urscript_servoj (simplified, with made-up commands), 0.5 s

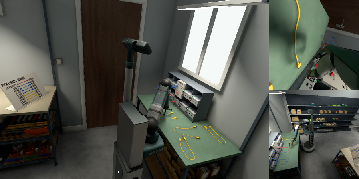R joints -39 45 106 -33 -76, 592 399 69, 86 -5 -51, -1 99 -11, 22, tips 15 21 124, 15 72 126, 7 44 74. Torso joints 637. Base. Camera -460 -672 918, 43 80 -41, 90 -43 10
servoj([-0.6866, 0.7843, 1.8560, -0.5787, -1.3194])
rq_move(197)
set_thumb([0.015, 0.021, 0.124])
set_index([0.015, 0.072, 0.126])
set_middle([0.007, 0.044, 0.074])
set_torso([0.637])
set_base([0.000, 0.000, 0.0000])

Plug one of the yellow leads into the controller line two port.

servoj([-0.6854, 0.8091, 1.8486, -0.5986, -1.3209])
rq_move(198)
